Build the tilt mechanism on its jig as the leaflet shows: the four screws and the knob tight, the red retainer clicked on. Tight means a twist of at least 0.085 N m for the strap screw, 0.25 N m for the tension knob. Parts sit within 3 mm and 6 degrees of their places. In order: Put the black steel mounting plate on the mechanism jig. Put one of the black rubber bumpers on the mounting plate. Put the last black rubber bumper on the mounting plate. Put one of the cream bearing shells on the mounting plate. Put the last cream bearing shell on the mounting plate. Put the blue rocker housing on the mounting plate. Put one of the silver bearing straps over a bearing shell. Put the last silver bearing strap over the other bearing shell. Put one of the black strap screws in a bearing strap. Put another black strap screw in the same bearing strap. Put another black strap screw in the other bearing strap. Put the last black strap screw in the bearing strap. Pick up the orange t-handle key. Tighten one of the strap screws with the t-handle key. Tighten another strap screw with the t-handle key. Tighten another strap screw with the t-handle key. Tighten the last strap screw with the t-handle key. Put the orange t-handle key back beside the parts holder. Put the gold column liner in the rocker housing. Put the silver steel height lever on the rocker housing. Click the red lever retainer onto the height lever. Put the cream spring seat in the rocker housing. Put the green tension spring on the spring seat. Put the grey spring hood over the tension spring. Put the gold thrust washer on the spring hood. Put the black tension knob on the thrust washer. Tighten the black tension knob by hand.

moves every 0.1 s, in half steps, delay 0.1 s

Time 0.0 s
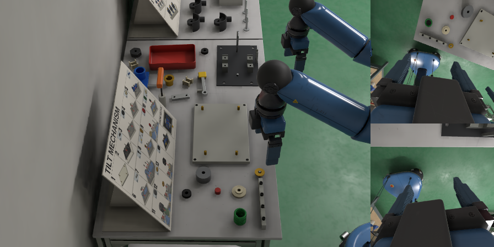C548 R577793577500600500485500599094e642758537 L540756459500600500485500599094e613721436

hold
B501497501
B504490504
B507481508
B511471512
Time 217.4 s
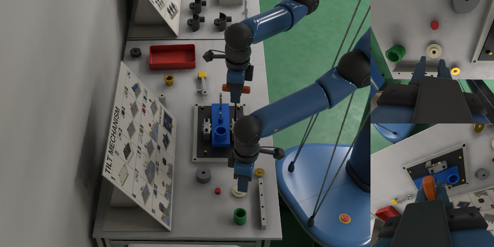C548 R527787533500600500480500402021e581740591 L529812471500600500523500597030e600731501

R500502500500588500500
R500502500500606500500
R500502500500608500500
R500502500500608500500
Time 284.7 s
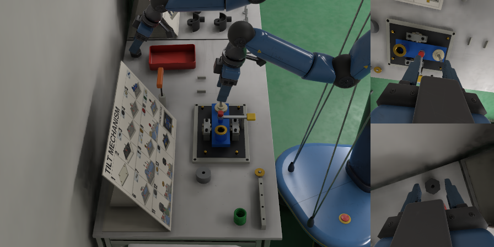C548 R441812632452587509519500598056e549750624 L517789540478597501505500600052e604759529

L509500378
L509500378
L509500378500500502500
L509500378
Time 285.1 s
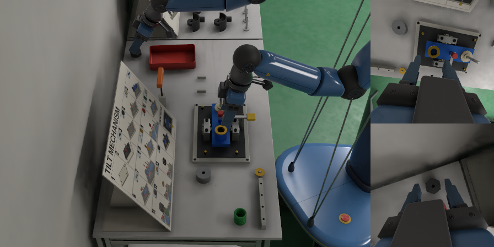C548 R441812631451587509519500598056e549750624 L519789513478597501505500600052e606761519

L509500378498498502500
L509498380
L509502380
L511510378500500502500
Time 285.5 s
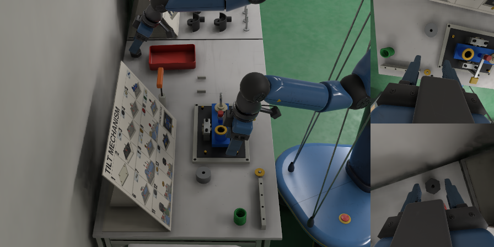C548 R441812632451587509519500598056e549750624 L521789483476597501504500600052e606758506

L509528378
L509550382
L508566402
L507570426
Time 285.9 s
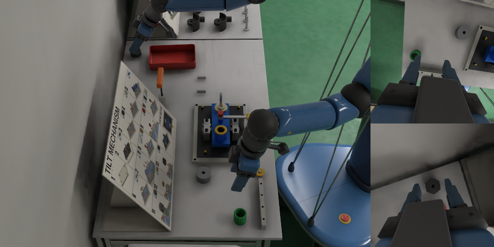C548 R441812632451587509519500598056e549750624 L523798456476597502504499600052e605755494

L504556460
L501536486
L500516498
hold
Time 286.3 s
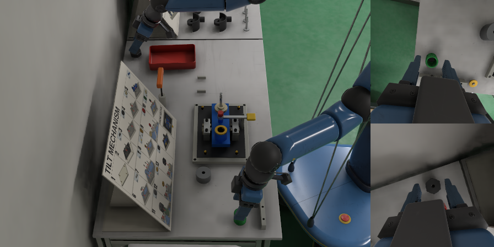C548 R441812631451587509519500598056e549750624 L524809448476597502504499600052e605753492

hold
hold
hold
hold
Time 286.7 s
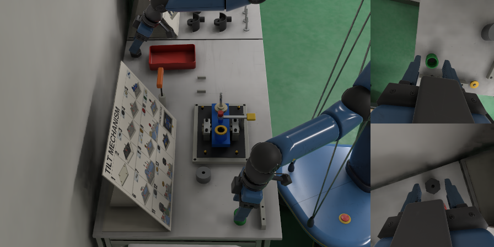C548 R441812632451587509519500598056e549750624 L524809448475597501504500600052e605754492

L502508502
L504518504
L504528504
L502534502
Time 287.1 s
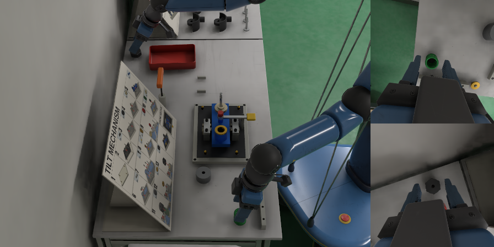C548 R441812632451587509519500598056e549750624 L524811449476597501504500600052e605754492

L500534500
L500528498498500502500
L500518500
L502512502500500500472
